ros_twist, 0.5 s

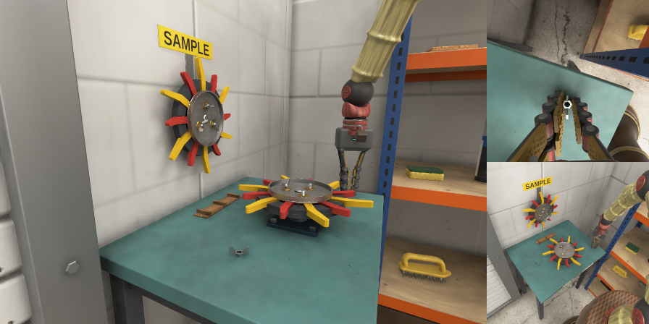R 435 -435 22, 0 0 -100, -96 -27 0, 12. Base. Camera 430 372 260, 39 -90 -21, -92 -39 0

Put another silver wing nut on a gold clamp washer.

twist: {linear: {x: 0.030, y: 0.079, z: 0.143}, angular: {x: 0.00, y: 0.00, z: 1.20}}
gripper: {position: 0.000}
cmd_vel: {linear: {x: 0.000, y: 0.000}, angular: {z: 0.000}}
